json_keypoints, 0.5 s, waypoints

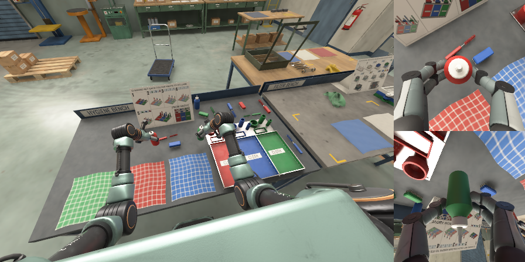R 609 -150 146, 42 33 -85, -62 79 0, 41, tips 0 -31 145, 12 27 146, -12 27 146. L 628 147 148, 44 -30 -85, -57 -82 0, 40, tips 0 27 145, 12 -31 146, -12 -29 146. Base. Head -12 52. Camera 128 -16 793, 60 -13 -79, -21 -98 0
{"right": {"points": [559.0, -189.1, 247.2, 628.0, -174.0, 145.6, 590.7, -126.2, 145.5], "thumb": [0.0, -30.7, 145.0], "index": [11.5, 26.9, 146.5], "middle": [-11.5, 27.2, 146.5]}, "left": {"points": [575.9, 183.3, 249.5, 611.1, 122.6, 147.6, 645.6, 172.2, 147.8], "thumb": [0.0, 27.4, 144.9], "index": [11.5, -30.6, 146.2], "middle": [-11.5, -29.4, 146.3]}, "base": [0.0, 0.0, 0.000], "head": [-0.211, 0.906]}

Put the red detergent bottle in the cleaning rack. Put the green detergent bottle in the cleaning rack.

{"right": {"points": [568.3, -214.9, 291.8, 632.7, -193.9, 190.1, 604.4, -157.7, 190.0], "thumb": [0.0, -18.4, 142.1], "index": [11.5, 17.2, 144.3], "middle": [-11.5, 17.3, 144.3]}, "left": {"points": [565.7, 208.4, 293.2, 604.5, 153.2, 191.3, 631.0, 190.6, 191.4], "thumb": [0.0, 15.3, 141.1], "index": [11.5, -22.4, 144.7], "middle": [-11.5, -17.9, 143.5]}, "base": [-0.1, 0.2, 0.000]}
